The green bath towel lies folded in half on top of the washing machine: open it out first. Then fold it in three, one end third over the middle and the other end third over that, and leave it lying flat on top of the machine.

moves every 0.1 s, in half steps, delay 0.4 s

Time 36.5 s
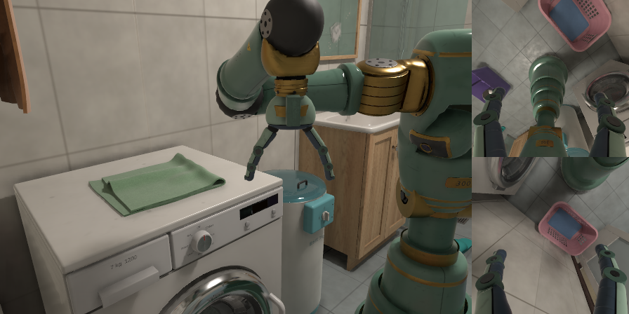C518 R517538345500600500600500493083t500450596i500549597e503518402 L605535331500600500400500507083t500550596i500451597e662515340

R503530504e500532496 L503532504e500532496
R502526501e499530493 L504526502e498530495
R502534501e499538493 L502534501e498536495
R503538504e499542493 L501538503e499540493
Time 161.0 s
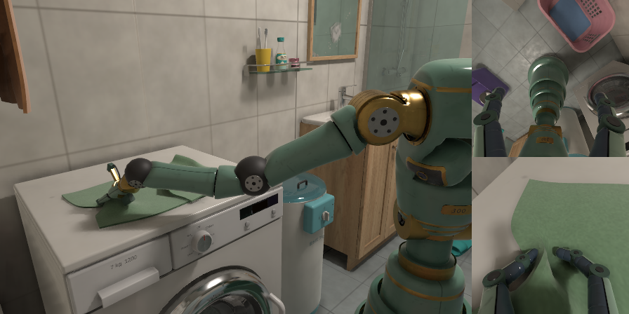C518 R417586439431557544554500584020t500482595i500513595e509563417 L605546332500600500400500507083t500550596i500451597e663526339

Rt500498500i500502500
Rt500507499i500489499
Rt500517497i500476495
Rt500525493i500466487
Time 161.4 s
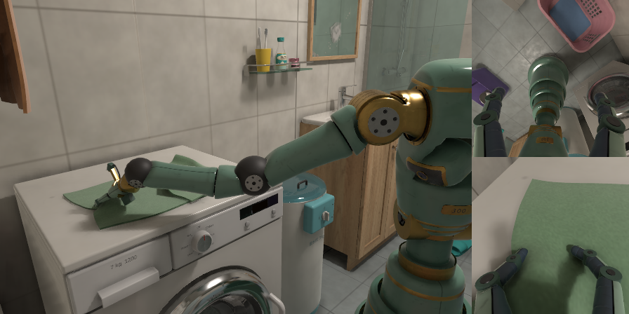C518 R417586439431557544554500584045t500471596i500527596e509563417 L605546332500600500400500507083t500550596i500451597e663526339

R504502502t500521493
Rt500512497i500486495
R504500502t500504501i500497502
Rt500501502i500500504
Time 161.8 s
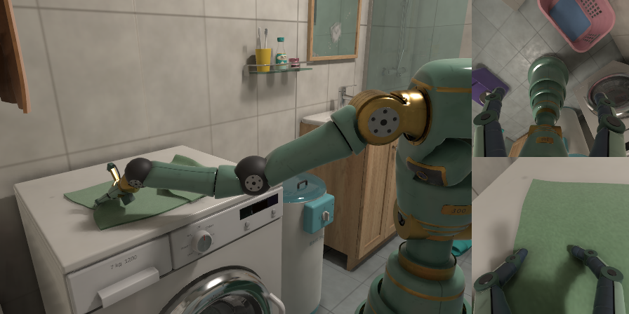C518 R417586439431557544554500584026t500480595i500516595e509563417 L605546332500600500400500507083t500550596i500451597e663526339

Ri500502503
R501502503t500501501
Ri500502502
R501504503t500498501i500506503
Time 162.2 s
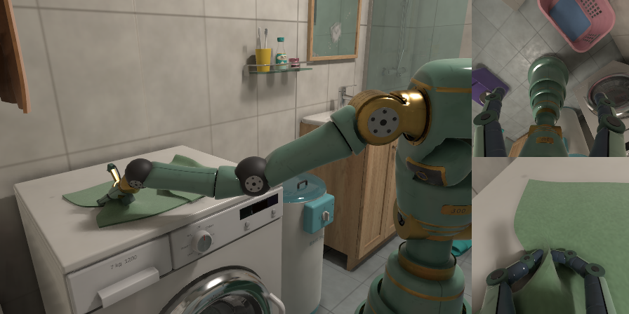C518 R417586439431557544554500584003t500490594i500504592e509564417 L605546332500600500400500507083t500550596i500451597e663526339

Rt500493501i500512503
R501502503t500489501i500516503
Rt500488502i500516503
Rt500489501i500515502
Rt500491501i500514501
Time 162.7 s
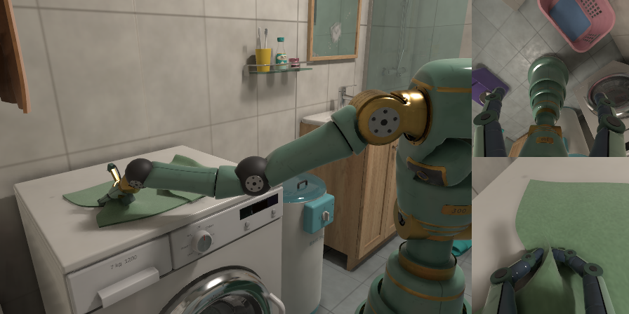C518 R417586439431557544554500584004t500490595i500505594e509564417 L605546332500600500400500507083t500550596i500451597e663526339

R504502502i500513501
Rt500498501i500504501
Rt500506499i500491499
Rt500515497i500478494
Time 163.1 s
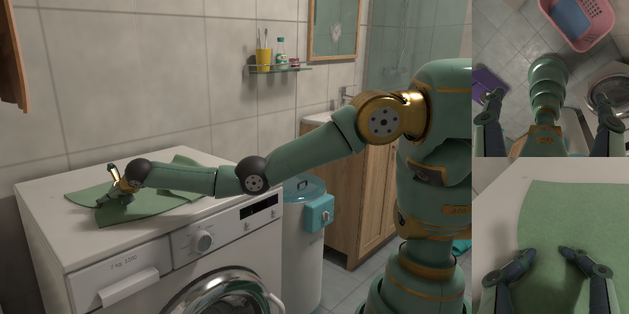C518 R417586439431557544554500584027t500480596i500517596e509563417 L605546332500600500400500507083t500550596i500451597e663526339

Rt500523491i500469485
Rt500521491i500472485
Rt500511496i500486494
Rt500506499i500493499
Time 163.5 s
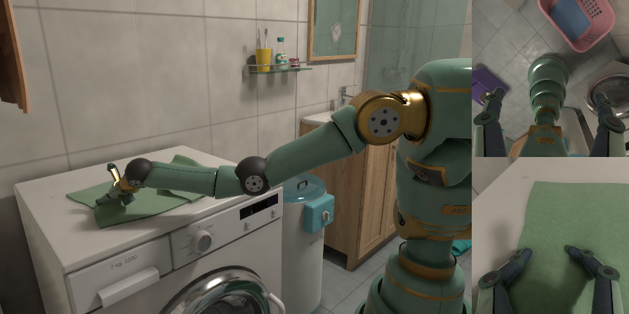C518 R417586439431557544554500584029t500479596i500519596e509564417 L605546332500600500400500507083t500550596i500451597e663526339

Rt500503500i500497501
R501502503t500502500i500499501
Rt500501501i500501502
Rt500500501i500502502
Ri500503502
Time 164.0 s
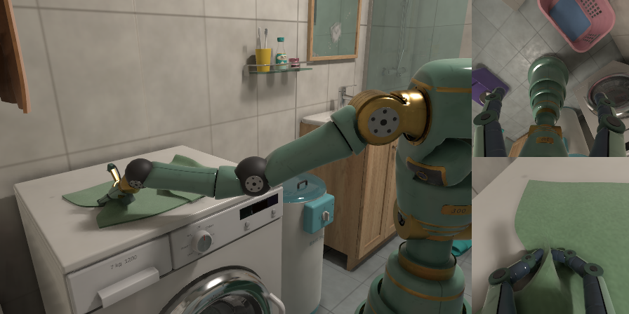C518 R417586439431557544554500584003t500490594i500504593e509564417 L605546332500600500400500507083t500550596i500451597e663526339

Ri500503502
Rt500499501
Ri500503502
Ri500503502
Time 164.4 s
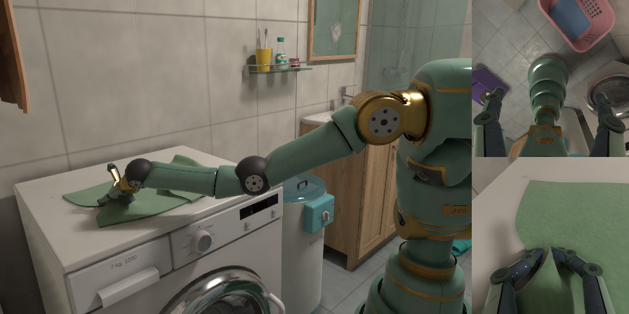C518 R417586439431557544554500584005t500490595i500505594e509563417 L605546332500600500400500507083t500550596i500451597e663526339

R503502504i500504502
Rt500500501
R501500503t500506498i500494498
Rt500513494i500484492
Rt500517491i500479487
Rt500519489i500477484
Rt500524484i500471475
Rt500524482i500470473
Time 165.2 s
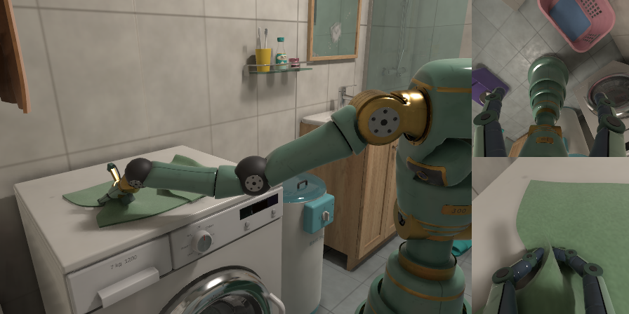C518 R417586439431557544554500584003t500491595i500504594e509563417 L605546332500600500400500507083t500550596i500451597e663526339

Rt500524482
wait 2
R504496502497502501500
R504494502
R504490502495506502500
R504486502494508504500
R505480504493508505500
R505480504492510507500
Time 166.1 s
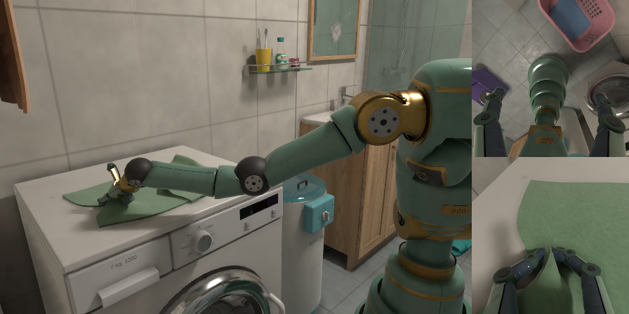C518 R417586439431558544555501584001t500492595i500504594e509564417 L605546332500600500400500507083t500550596i500451597e663526339

R505480504492510507500
R503482504492510507500
R504484502490512506500
R505484503490512506500
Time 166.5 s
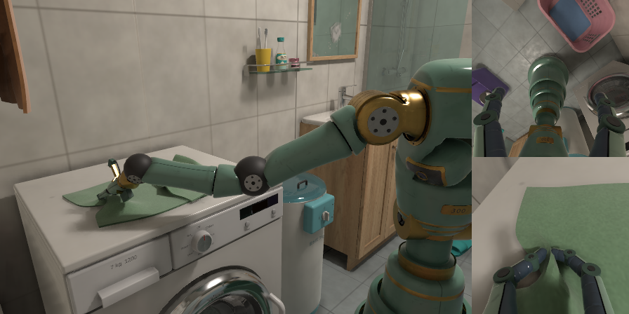C518 R417583439432558545559507580001t500492595i500504594e509563416 L605546332500600500400500507083t500550596i500451597e663526339

R505484504492510507500
R505486503492512507500
R505488503493514505500
R506488505495514506500
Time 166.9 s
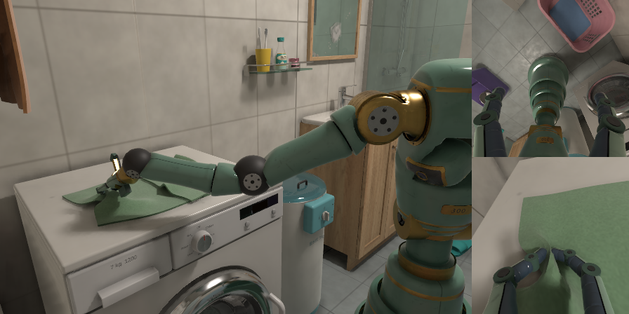C518 R417580440433557547565515574001t500492595i500504594e509563415 L605546332500600500400500507083t500550596i500451597e663526339

R506490505494514508500
R506490505494514508500
R506492505495514506500
R506492505495516506500t500523484
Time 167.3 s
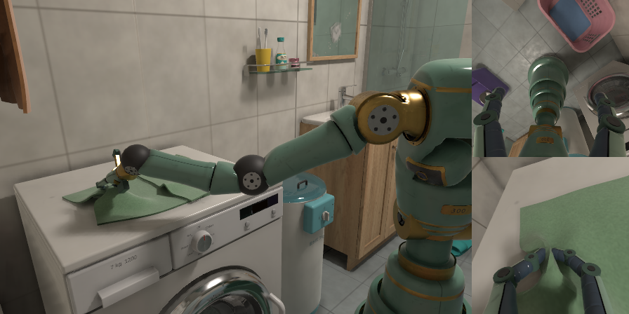C518 R418578440435557550571522567001t500492595i500504594e508562414 L605546332500600500400500507083t500550596i500451597e663526339

R508494506495516506500
R512496508495514506500
R513496511494514508500
R512496512494514508500
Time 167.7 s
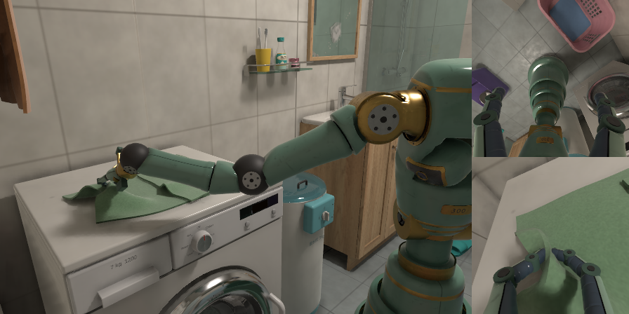C518 R419576441438555556577529557000t500493594i500504594e508561413 L605546332500600500400500507083t500550596i500451597e663526339

R514496513494512508500
R517496515494510508500
R519498516494508508500
R520498518496506509500
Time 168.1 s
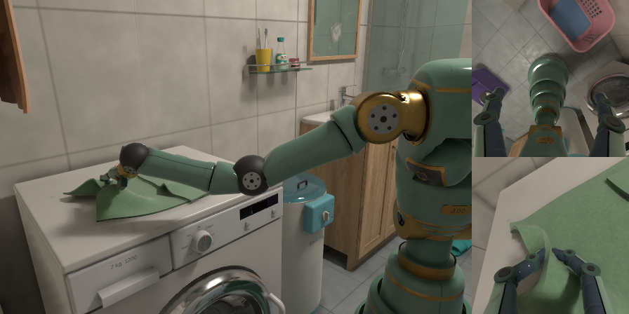C518 R421575443441555560581536547000t500494594i500504594e508562413 L605546332500600500400500507083t500550596i500451597e663526339

R521498521496506509500
R523496522495504511500
R526498524493500510500
R530498525493498510500
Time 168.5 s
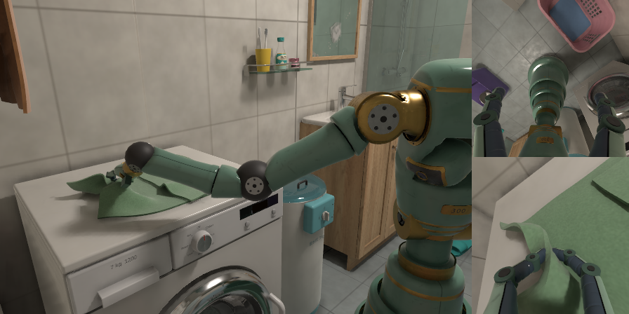C518 R424575445442554561581542541000t500494594i500504594e510565413 L605546332500600500400500507083t500550596i500451597e663526339

R531498528494500513500
R532498531493500514500
R530498530492498512500
R525498526495496511500e519522511
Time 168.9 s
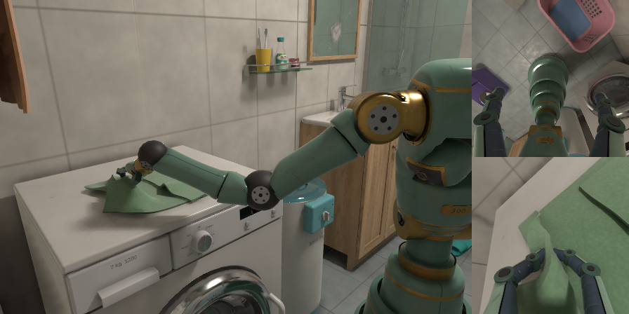C518 R429575451438552559578550537000t500494594i500504594e514572413 L605546332500600500400500507083t500550596i500451597e663526339

R520498518496498509500
R515498514497498505500
hold
R503498504499500502500
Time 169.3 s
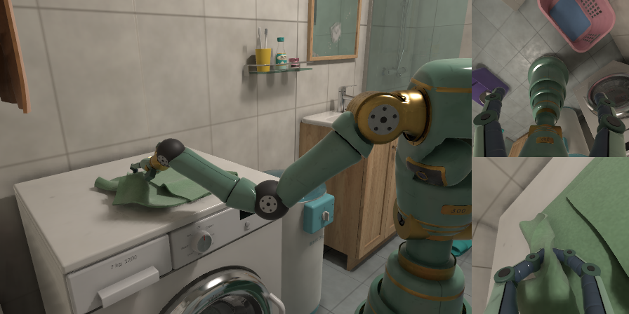C518 R435575456433549556572559536000t500493594i500504594e519578414 L605546332500600500400500507083t500550596i500451597e663526339

hold
hold
hold
hold
